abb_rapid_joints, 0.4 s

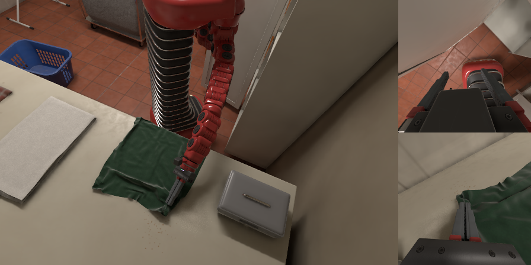R joints 105 30 11 -1 -31 -8 -116, -388 -844 927, -69 -57 -44, -40 81 -43, 2. L joints -6 4 -34 36 -88 -38 -50, 407 169 697, 0 0 -100, 0 -100 0, 80. Torso joints 567. Camera -451 -1032 1750, 29 45 -84, 92 -38 12
T_ROB_R: MoveAbsJ [105.1,29.7,10.5,-1.1,-31.4,-8.2,-115.6], vmax, fine, tool0;
T_ROB_R: g_MoveTo 1.7;
T_ROB_L: MoveAbsJ [-5.6,4.4,-34.2,35.9,-88.2,-38.4,-49.9], vmax, fine, tool0;
T_ROB_L: g_MoveTo 80.0;
Set_torso [566.7];

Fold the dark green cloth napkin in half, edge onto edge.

T_ROB_R: MoveAbsJ [104.5,28.0,10.2,2.7,-26.1,-11.8,-99.0], vmax, fine, tool0;
T_ROB_R: g_MoveTo 2.6;
